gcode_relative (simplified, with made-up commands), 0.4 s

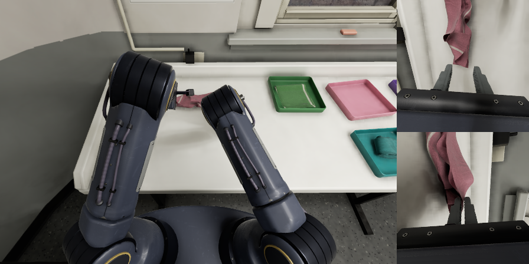R 711 -121 52, 92 14 -36, 35 5 93, 6. L 635 108 132, 57 -6 -82, -81 9 -57, 40. Base. Head 0 56. Camera 45 0 747, 56 0 -83, 0 -100 0

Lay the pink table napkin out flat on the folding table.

T1 G91 G1 X8.5 Y-7.2 Z-4.5 A0.0 B0.0 C0.0 S8.8
